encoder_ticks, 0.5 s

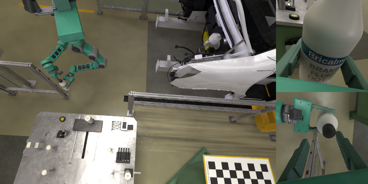R joints -62 34 42 30 131 133 -151, 296 324 230, 1 1 -100, 27 96 2, 58. L joints -19 -44 8 108 -66 -77 -52, 318 356 73, 67 73 -17, 74 -68 0, 70. Torso joints 377. Base. Camera -165 1204 1562, -19 -33 -92, -94 32 8
1340,2436,2523,2395,3533,3564,324,58,1827,1544,2139,3273,1299,1173,1452,70,377,0,0,2048

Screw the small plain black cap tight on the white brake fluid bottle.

1340,2480,2487,2369,3544,3551,334,58,1787,1543,2139,3272,1326,1127,1474,56,377,0,0,2048
